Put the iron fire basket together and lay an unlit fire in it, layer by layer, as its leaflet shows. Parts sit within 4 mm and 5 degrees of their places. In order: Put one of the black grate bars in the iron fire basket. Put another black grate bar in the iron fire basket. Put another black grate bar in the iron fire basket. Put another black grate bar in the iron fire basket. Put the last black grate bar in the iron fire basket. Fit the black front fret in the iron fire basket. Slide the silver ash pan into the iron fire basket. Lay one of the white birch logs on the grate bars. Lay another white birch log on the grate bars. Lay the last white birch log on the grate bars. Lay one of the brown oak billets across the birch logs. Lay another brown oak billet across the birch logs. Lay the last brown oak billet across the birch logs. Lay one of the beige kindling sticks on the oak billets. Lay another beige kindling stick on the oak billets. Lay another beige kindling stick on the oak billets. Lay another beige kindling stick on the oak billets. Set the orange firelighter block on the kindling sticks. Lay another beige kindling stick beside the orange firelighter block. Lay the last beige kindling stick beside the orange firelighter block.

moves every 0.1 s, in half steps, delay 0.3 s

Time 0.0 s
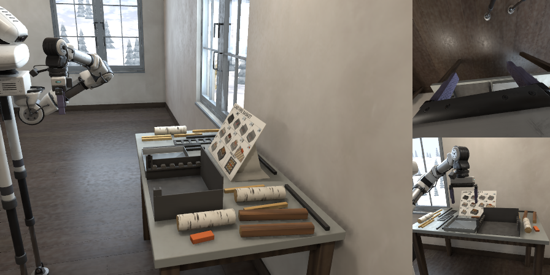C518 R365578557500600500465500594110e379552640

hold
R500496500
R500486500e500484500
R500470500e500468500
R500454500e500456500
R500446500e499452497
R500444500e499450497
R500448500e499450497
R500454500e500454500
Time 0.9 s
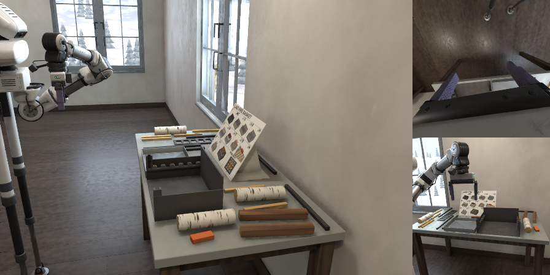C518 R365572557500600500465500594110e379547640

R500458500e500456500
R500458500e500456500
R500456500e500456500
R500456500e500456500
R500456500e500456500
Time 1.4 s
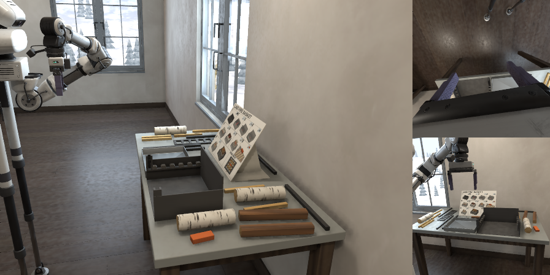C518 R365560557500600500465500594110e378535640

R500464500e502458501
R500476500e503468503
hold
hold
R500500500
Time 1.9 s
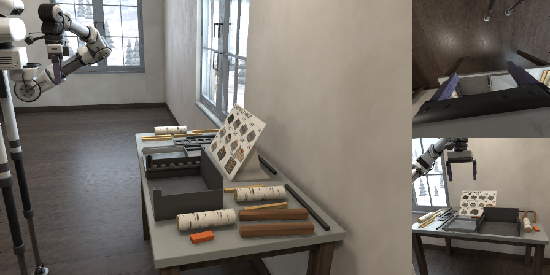C518 R365549557500600500465500594110e379524640

hold
hold
hold
B502498500
B507494499
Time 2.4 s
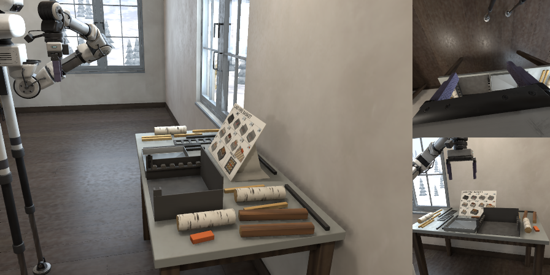C518 R365548557500600500465500594110e379522640

B514489498
B520484497
B526479496
B532475495
B538470494
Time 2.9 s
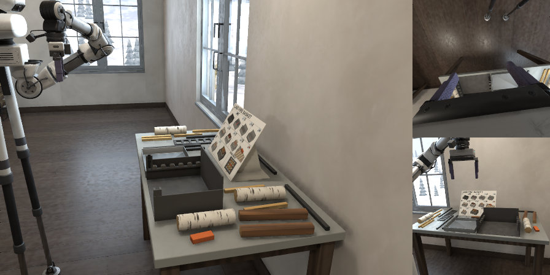C518 R369548556500600500466500594110e382522639

B543466493
B547463493
B550460492
B553457492
B555455491
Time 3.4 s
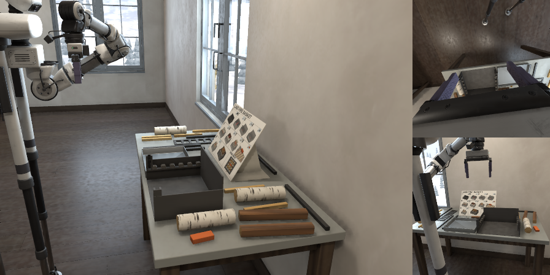C518 R390548546500600500467500595110e403522630

B558454491
B559453490
B559453491
B559453491
B558453491
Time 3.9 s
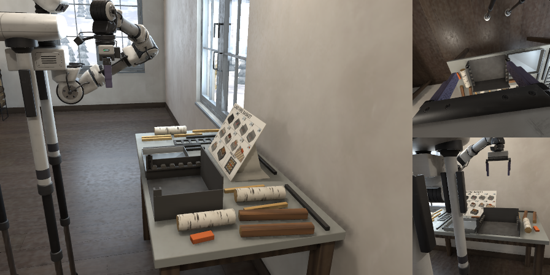C518 R422548530500600500470500595110e436522614

B556455491
B554457491
B551459492
B547462493
B543466494
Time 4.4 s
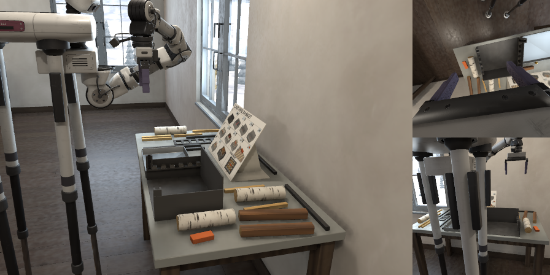C518 R455548512500600500473500596110e472522596

B538470494
B533474495
B527478495
B521483496
B515488497
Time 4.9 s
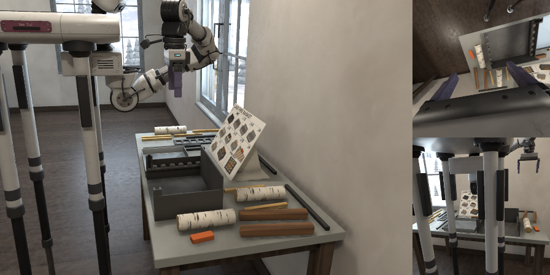C518 R480548499500600500476500597110e500522581

B508494499
hold
hold
hold
hold
